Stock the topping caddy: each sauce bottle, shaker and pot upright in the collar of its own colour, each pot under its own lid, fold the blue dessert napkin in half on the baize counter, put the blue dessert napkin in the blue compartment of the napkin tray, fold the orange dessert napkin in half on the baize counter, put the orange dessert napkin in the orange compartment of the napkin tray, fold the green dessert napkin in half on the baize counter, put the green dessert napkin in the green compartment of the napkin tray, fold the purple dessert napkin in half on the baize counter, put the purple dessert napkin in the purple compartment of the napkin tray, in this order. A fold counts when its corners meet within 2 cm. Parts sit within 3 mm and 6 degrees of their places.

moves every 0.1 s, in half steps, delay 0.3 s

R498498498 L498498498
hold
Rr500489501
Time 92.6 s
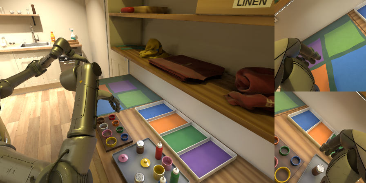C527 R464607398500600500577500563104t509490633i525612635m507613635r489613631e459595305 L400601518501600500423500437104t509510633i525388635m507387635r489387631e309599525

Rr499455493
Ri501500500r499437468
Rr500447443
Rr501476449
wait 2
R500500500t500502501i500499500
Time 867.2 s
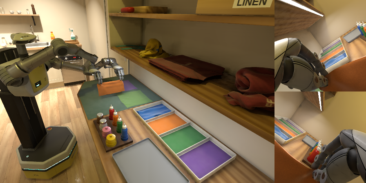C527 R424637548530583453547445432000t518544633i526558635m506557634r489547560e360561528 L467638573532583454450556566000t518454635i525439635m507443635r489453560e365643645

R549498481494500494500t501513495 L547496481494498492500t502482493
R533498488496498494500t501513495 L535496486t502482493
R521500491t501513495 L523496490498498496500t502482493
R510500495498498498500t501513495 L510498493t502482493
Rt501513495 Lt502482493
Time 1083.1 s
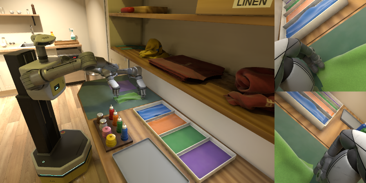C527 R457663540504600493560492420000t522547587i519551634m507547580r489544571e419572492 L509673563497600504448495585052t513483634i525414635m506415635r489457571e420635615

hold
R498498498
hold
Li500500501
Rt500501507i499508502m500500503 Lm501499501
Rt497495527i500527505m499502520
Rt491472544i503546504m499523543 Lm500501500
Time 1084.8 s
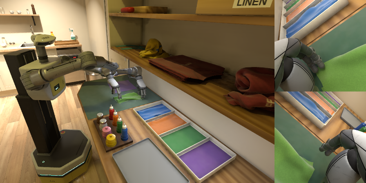C527 R457661541504600494560493420099t509494634i526610636m507608635r489544571e419572492 L509672563496600504448495585050t513482634i526417635m507416635r489457571e420635615

R492500525504506502500t502510500i500490500m500489500 L478472533498500498500t500502500i500499500m500500501r500500501
R492502527504506502500t502511500i500490500m500490500 L471480544496500498500i500497501m500497501
R492500529504506502500t502511500i500490500m500489500 L469484550496500498500t498511502
R492500529504506504500t502510500i500490499m500490500 L469484550496500498500
R494498524506508504500t500503500i500490500m500495500 L471486546
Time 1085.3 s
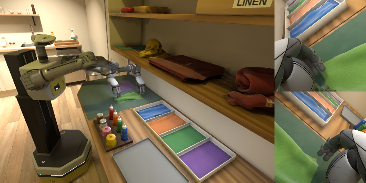C527 R455662547502600496557495418066t512510634i525594636m507591635r489544571e419574496 L505666569498600503448497585038t514475633i525420635m507420635r489457571e418635624

R493500518t500502500i500495500m500497500 L472488538498500500500
R493500512504504500500t500502500i500496500 L480492527498500500500
R493500508t500499500i500499500m501500500 L487492519
R494498504502502500500t500504500i500496500m500497500 L493496508
R498498500t500501500i500499500m500499500
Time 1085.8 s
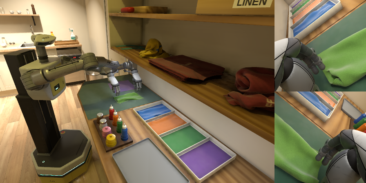C527 R454662553500600499552499415047t513518634i525582636m507581635r489544571e418576500 L499663580500600500448500585044t514479634i525419635m507419635r489457571e411637635

Rt500503500i500499500
Rt500501500i500501500m500501500
hold
L500502496502500500500
L504506496504500502500
L508512494506500504500
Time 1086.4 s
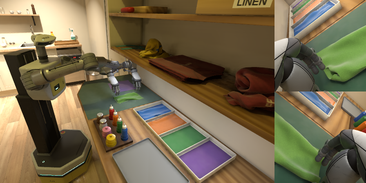C527 R453662554500600500552500414043t514521634i525580636m507580635r489544571e418576501 L498663582499600500448500585044t514479634i525419635m507419635r489457571e411637636

L509516491506502504500
L507520492506502502500
L506522496504500502500
L502522500
L500518498
